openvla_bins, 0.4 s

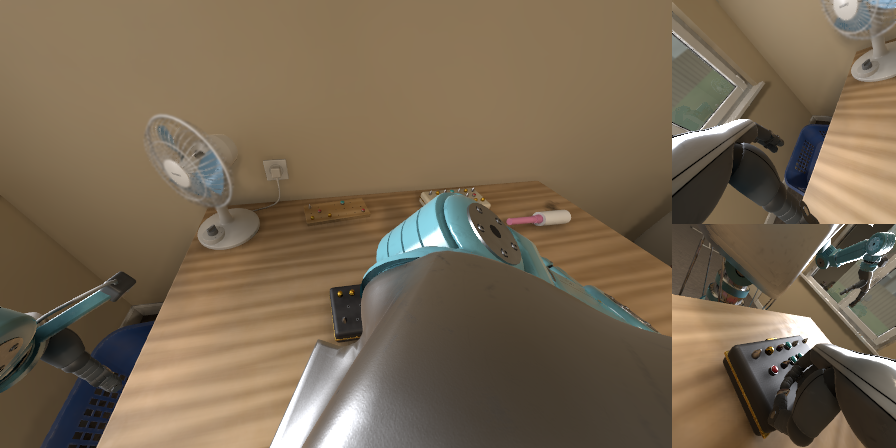R 185 160 584, -5 77 64, -85 31 -43, 1, tips 18 34 106, 19 56 108, 7 44 63. L -335 184 298, 0 75 67, 93 25 -28, 96, tips 15 12 123, 21 -106 124, 4 -106 125. Base. Head -68 42. Camera 562, 0 -75 -67

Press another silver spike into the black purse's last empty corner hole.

128 129 129 128 128 128 0 128 128 128 128 128 128 128 128 128 128 128 128 128 128 128 255 128 128 128 128 128 128 128 128 128 128 128 128 128 128
